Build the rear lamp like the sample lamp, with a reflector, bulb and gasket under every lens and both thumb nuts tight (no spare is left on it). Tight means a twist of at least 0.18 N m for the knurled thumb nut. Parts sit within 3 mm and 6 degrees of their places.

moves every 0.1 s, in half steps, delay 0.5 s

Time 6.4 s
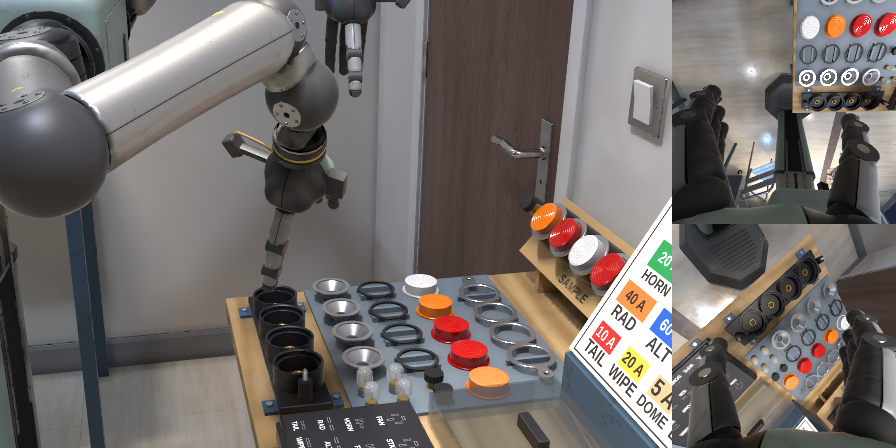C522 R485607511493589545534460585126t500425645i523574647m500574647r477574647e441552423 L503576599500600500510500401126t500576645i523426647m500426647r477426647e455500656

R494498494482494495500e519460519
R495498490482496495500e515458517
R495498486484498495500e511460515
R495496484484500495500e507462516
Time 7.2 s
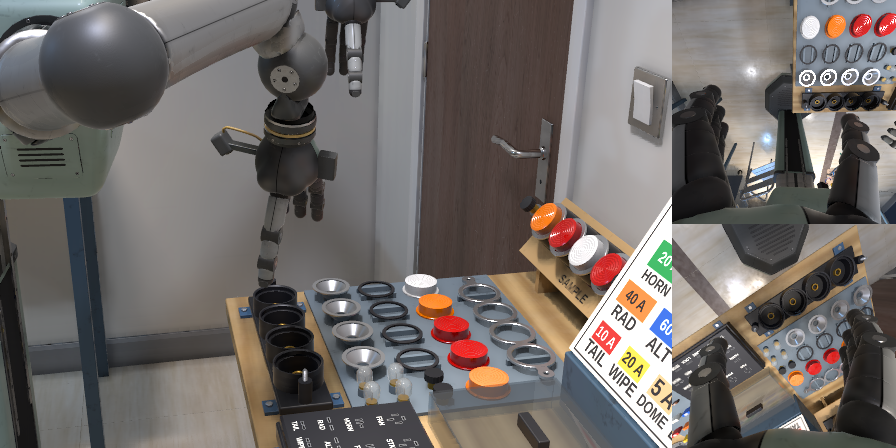C522 R482608509494598520524482595126t500425645i523574647m500574647r477574647e451536430 L504576599500600500510500401126t500576645i523426647m500426647r477426647e455501656

R497494486490500497500e501476510
R499494488492500497500e501478510
R497496488492502497500e501482510
R497496490494502498500e500484508
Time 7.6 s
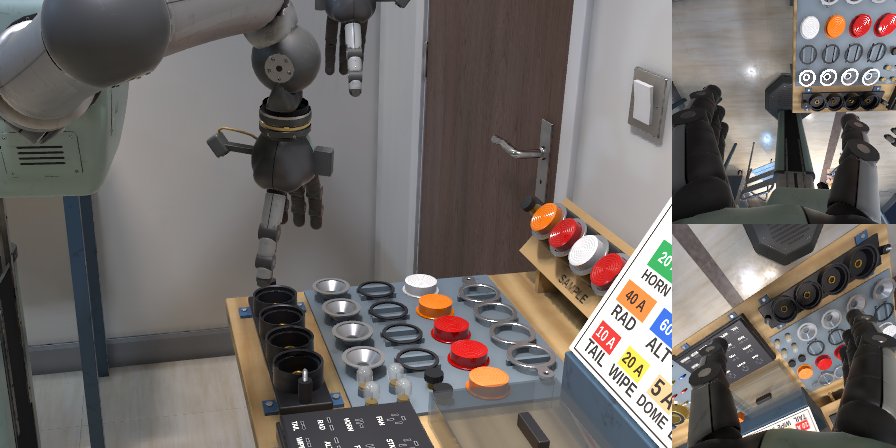C522 R482608505497600509524492597126t500425645i523574647m500574647r477574647e451529433 L504576599500600500510500401126t500576645i523426647m500426647r477426647e455501656

R498496494496500498500e500488506
R498496496496500498500e500492506
Re502496506
hold
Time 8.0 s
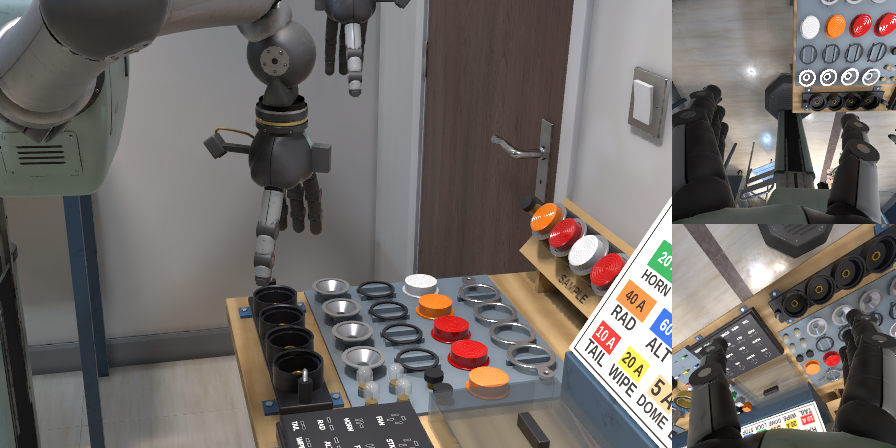C522 R482607501499600503524498597126t500425645i523574647m500574647r477574647e450524435 L503576599500600500510500401126t500576645i523426647m500426647r477426647e455501656

hold
hold
hold
hold
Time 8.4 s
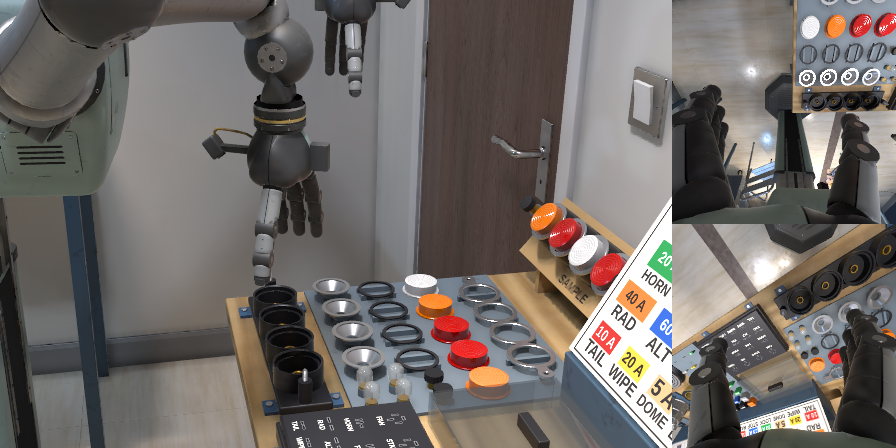C522 R482607500500600500525500597126t500425645i523574647m500574647r477574647e450523435 L504577599500600500510500401126t500576645i523426647m500426647r477426647e455501656

hold
R496496502
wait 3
Li500499500r500499500
Li500493497r500493497
Li500486493r500486493
Li500482490r500482490
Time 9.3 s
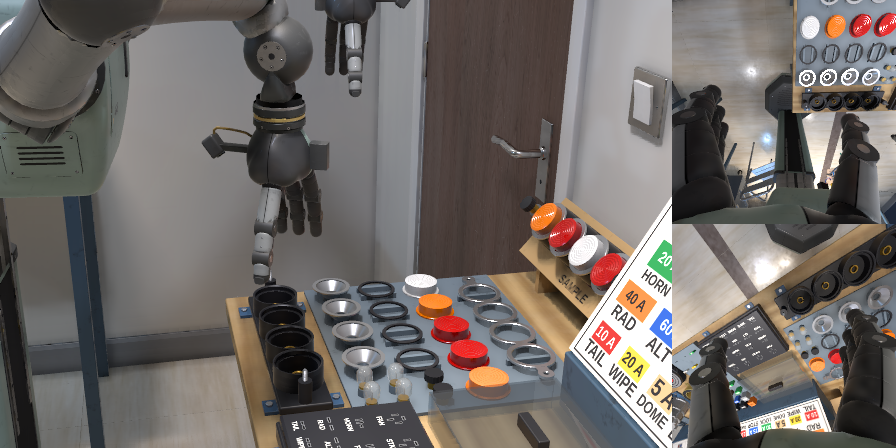C522 R482606500500600500525500597126t500425645i523574647m500574647r477574647e450522435 L504576599500600500510500401126t500576645i523426646m500426647r477426646e455501656

Li500479486r500479486
Li500484489r500484489
Li500490492r500490492
Li500495496r500495496
hold
Ri500501500r500501500 Li500497497r500497497
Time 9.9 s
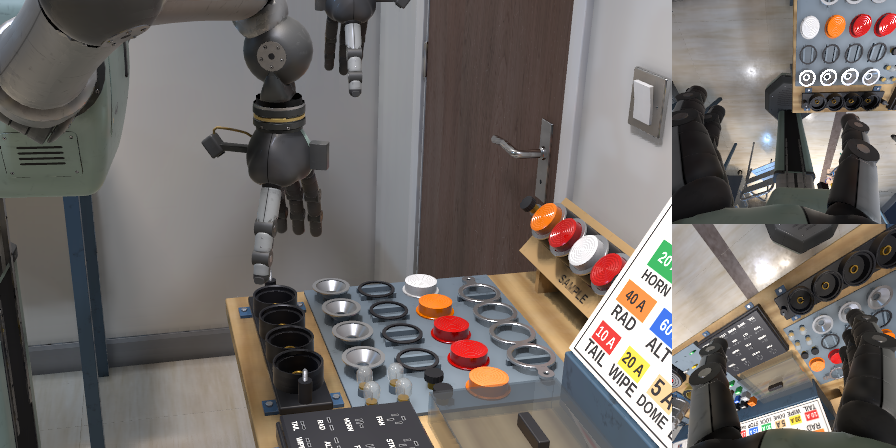C522 R482606500500600500525500597126t500425645i523574647m500574647r477574647e450522435 L504576599500600500510500401126t500576645i523408638m500426647r477408638e455501656

Ri500508497r500508497
Ri500514493r500514493
Ri500524485r500524485
Ri500520487r500520487
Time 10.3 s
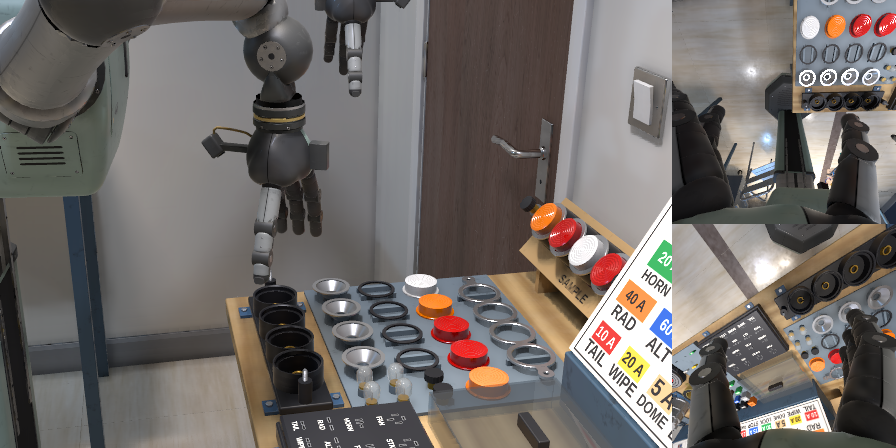C522 R482607500500600500525500597126t500425645i523574647m500574647r477574647e450522435 L504576599500600500510500401126t500576645i523400631m500426647r477400631e455501656

Ri500515489r500515489
Ri500508494r500508494
hold
hold
R504510538500504500500t500503500m500498500 L492518531e481492517
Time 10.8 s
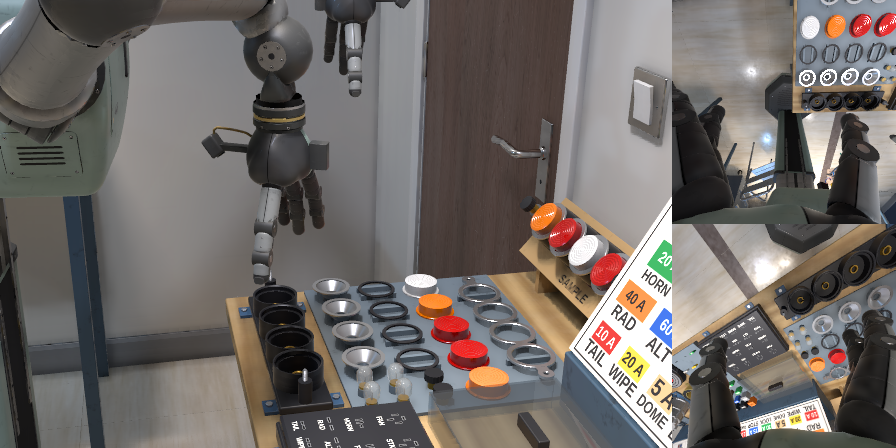C522 R482606500500600500525500597126t500425645i523595635m500574647r477595635e450522435 L504576599500600500510500401126t500576645i523400631m500426647r477400631e455501656

R511522575500508500500t500506500m500494500 L484540563e469496542
R512528599500510500500t500509500m500491500 L477556588e470516566
R515528607500512500500t500511500m500489500 L476562594e475534574
R517530609500512500500t500510500m500489500 L476564594e474540572
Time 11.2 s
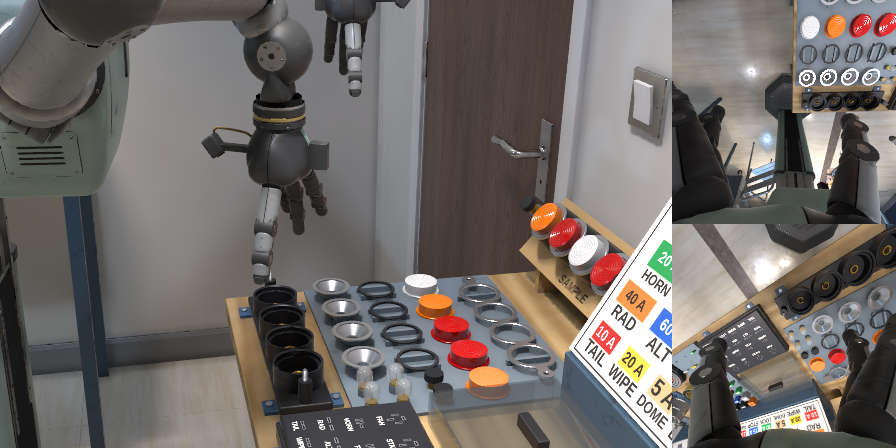C522 R482606500500600500525500597126t500424645i523603629m500574647r477603629e450522435 L504576599500600500510500401126t500576645i523400631m500426647r477400631e455501656

R517532607502512498500t500508500m500489500 L476562590
R516532603502512498500t500506499m500489499 L475560588
R518530601502512500500t500506499m500489499e559508605 L477560584
R518530603502512500500t500506500m500489500e551512605 L477560584
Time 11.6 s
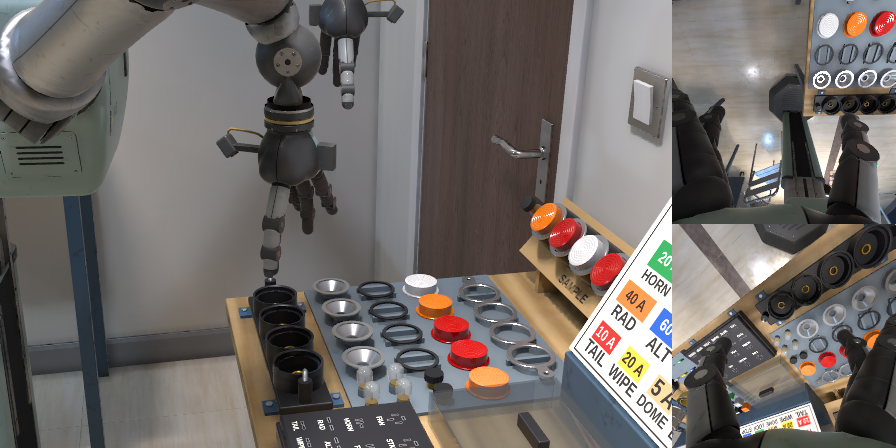C522 R485612519500600499531501595114t500433645i523603629m500564647r477603629e466515452 L500587615500600500510500401126t500576645i523400631m500426647r477400631e448503668

R519532605502512498500t500507500m500495500e545520605 L475560584
R519532605502512498500t500508500m500495500e537526604 L479552575
R518530603502512500500t500509500e530528602 L484542563
R516538591502510500500t500501500m500495500e524534593 L490522535
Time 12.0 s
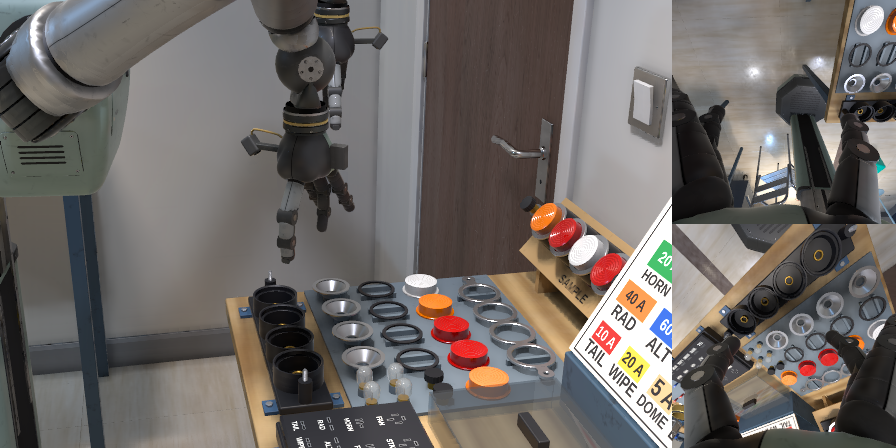C522 R489619541500600499540501592092t500441645i523603629m500551646r477603629e481515476 L496601634500600500510500400126t500576645i523400631m500426647r477400631e441513683

R513550573502510498500t500511500i500498502m500478498r500498502 L495506508
R509558544502508498500t500499499i500500499m500500501r500500499 L498498496
R505560522502506498500t500503499m500504500
R500562508502504500500t500502500m500510501
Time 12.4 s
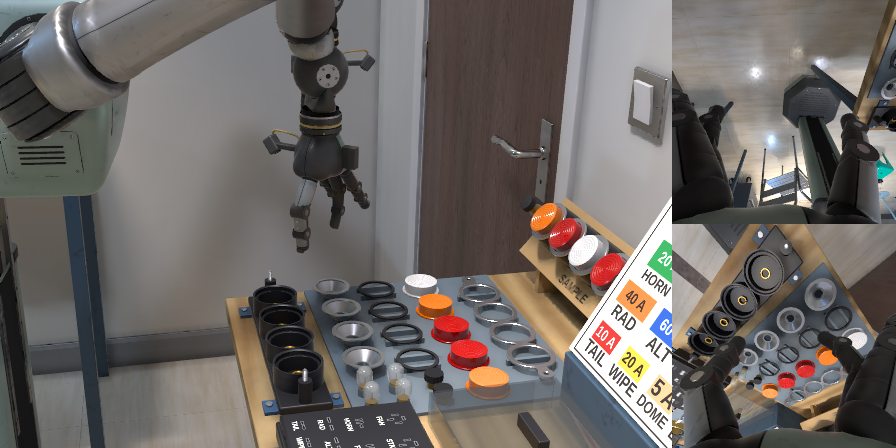C522 R494626565499600499548501588078t500449645i523603629m500544646r477603629e489520499 L491613651500600499510499401126t500576645i523400631m500426647r477400631e434522693

R496556502502504500500t500502500i500504496m500506500r500504496
R496532498t500502500i500504496m500502500r500504496e505520510
Ri500504496r500504496
R498498496500500498500
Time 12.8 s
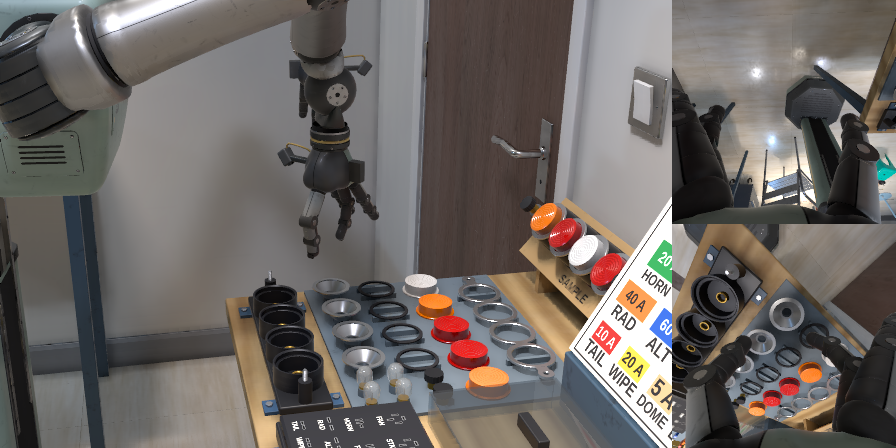C522 R496639576500600500553500585068t500452645i523600631m500538647r477600631e493529512 L491614652500600500510500400126t500576645i523400631m500426647r477400631e433523694

hold
hold
Ri500504496r500504496
R500498496 L498498496
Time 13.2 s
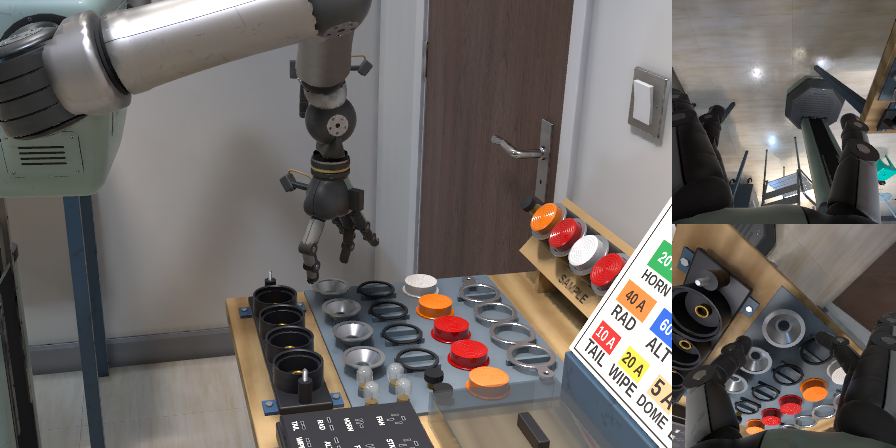C522 R496647577500600500555500584071t500454645i523599632m500543647r477599632e494534514 L491614652500600500510500401126t500576645i523400631m500426647r477400631e433523694

R500498494 L498496494
Ri500504496r500504496
hold
hold
R500516500i500504496r500504496
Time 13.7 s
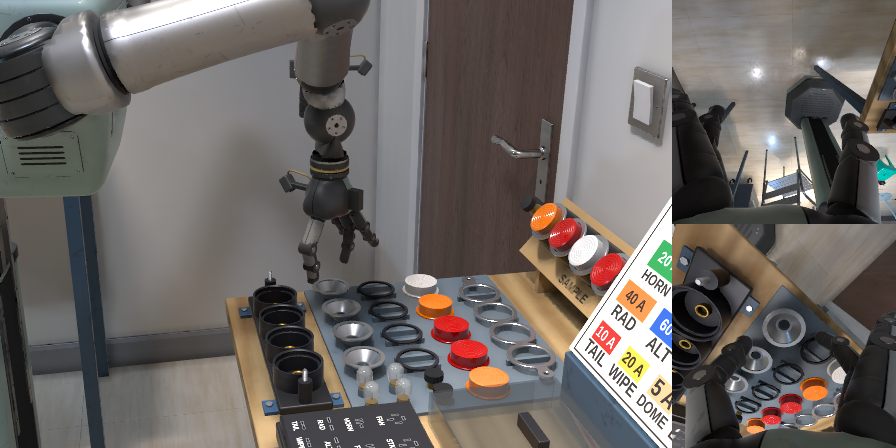C522 R496647577500600500555500584071t500455645i523598633m500543647r477598633e494534514 L491614652500600500510500401126t500576645i523400631m500426647r477400631e433523694

R500532502
R500532502
R500522500
R500514498i500504496r500504496 L498498498
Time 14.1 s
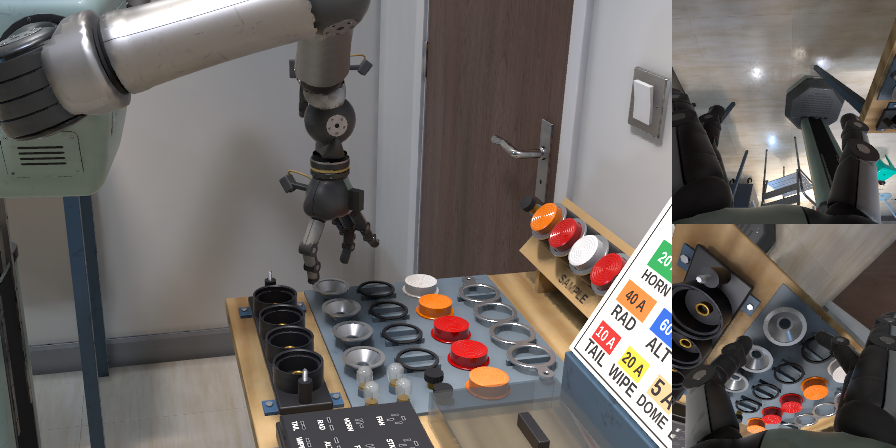C522 R496647576500600500555500584071t500455645i523598633m500543647r477598633e494534514 L491614652500600500510500401126t500576645i523400631m500426647r477400631e433523694

R498510496
R498506496i500506494r500506494
R500502498
hold
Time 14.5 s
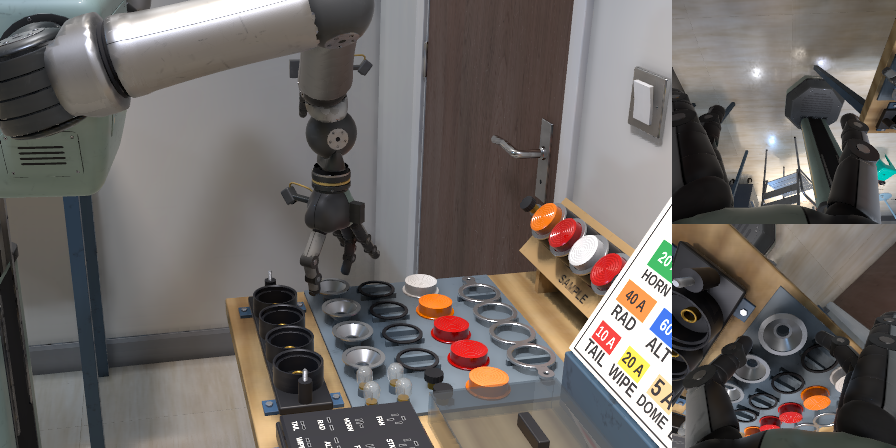C522 R497653577500600500555500584071t500455645i523598633m500543647r477598633e495538516 L491614652500600500510500401126t500576645i523400631m500426647r477400631e433523694

Ri500504496r500504496
hold
Ri500504496r500504496
Rt500502500i500504497m500498500r500504497
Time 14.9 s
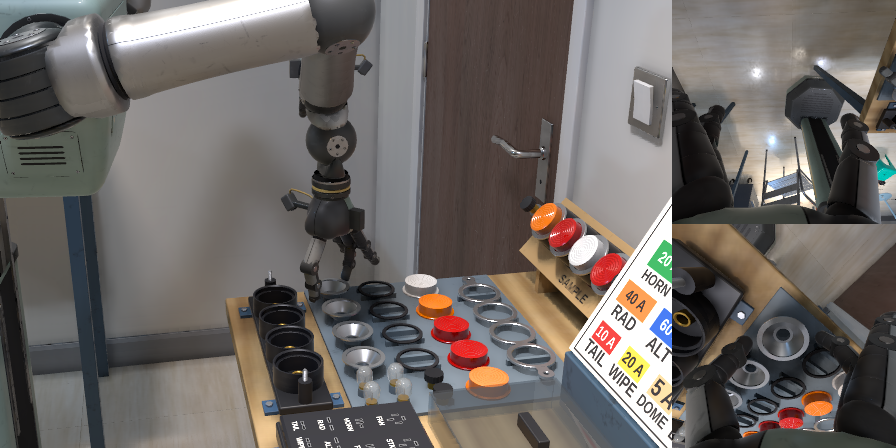C522 R497655577500600500555500584071t500455645i523599633m500543647r477599633e496540516 L491614652500600500510500401126t500576645i523400631m500426647r477400631e433523694

Rt500505500m500495500
hold
Rt500505500m500495500
Rt500505500m500495500
Rt500505500m500495500
Rt500505500m500495500
Rt500505500m500495500
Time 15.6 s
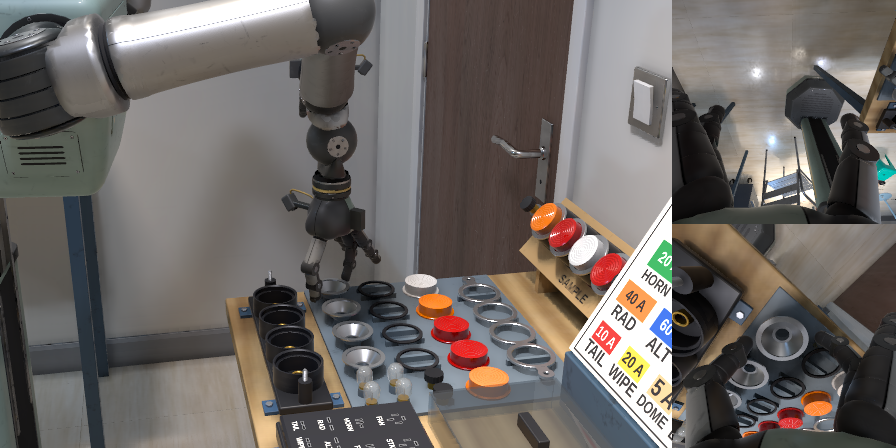C522 R497655577500600500555500584066t500457645i523601630m500541647r477601630e496540516 L491614652500600500510500401126t500576645i523400631m500426647r477400631e433523694

Rt500501500m500497500
Rt500502500i500497502m500495499r500497502
Rt500503500i500496503m500494499r500496503
Ri500495504r500495504
Ri500495504m500495499r500495504
hold
Ri500496503r500496503
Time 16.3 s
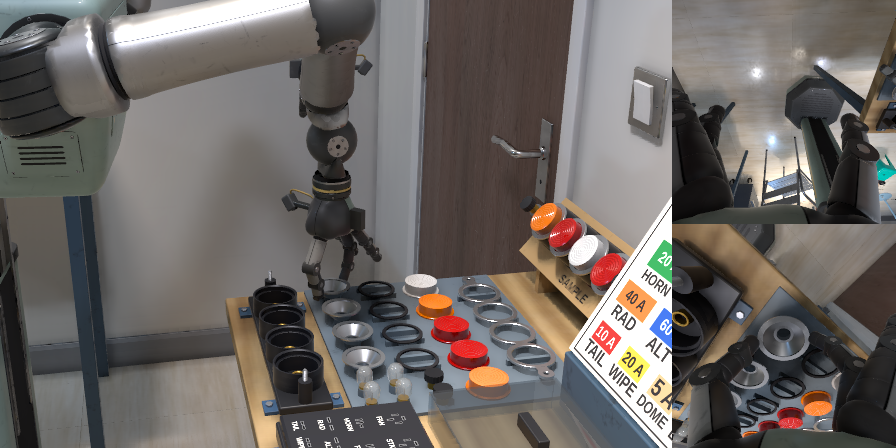C522 R497655577500600500555500584055t500462645i523602630m500535647r477602630e496540516 L491614652500600500510500401126t500576645i523400631m500426647r477400631e433523694

R498494498
R498472498
R496448496e493464490
R492436493e489454487
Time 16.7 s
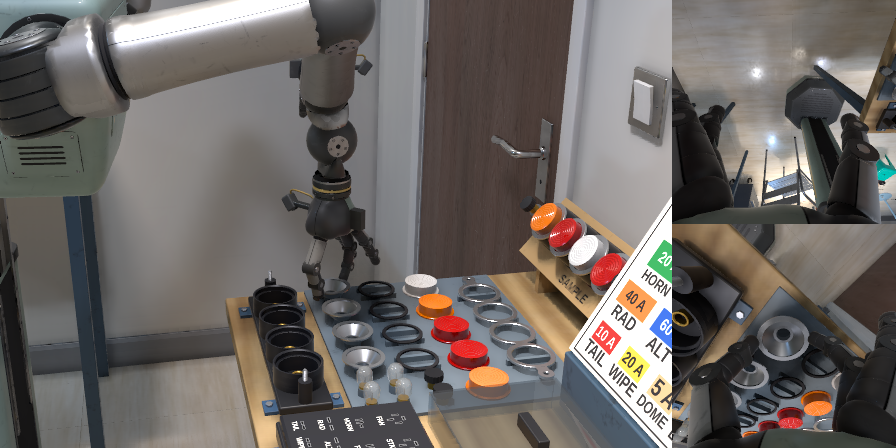C522 R497655577500600500555500584054t500462645i523596634m500534647r477596634e496540516 L491614652500600500510500401126t500576645i523400631m500426647r477400631e433523694

R483436489
R464454472
R447470455
R432486440
